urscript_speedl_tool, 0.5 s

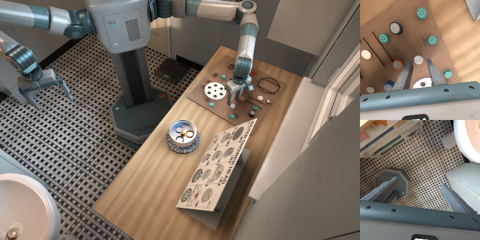R -566 837 643, 0 100 0, -94 0 -35, 128. L 276 1033 794, 0 100 0, -84 -1 -54, 42. Base. Camera 1088, -1 84 55, 100 1 0

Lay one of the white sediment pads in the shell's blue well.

speedl(in_tool([0.000, 0.000, 0.000, 0.00, 0.00, 0.00]), a=5) # right
rq_move(0) # right
speedl(in_tool([0.000, -0.003, 0.002, 0.00, 0.00, 0.00]), a=5) # left
rq_move(171) # left
set_base([0.000, 0.000, 0.000])
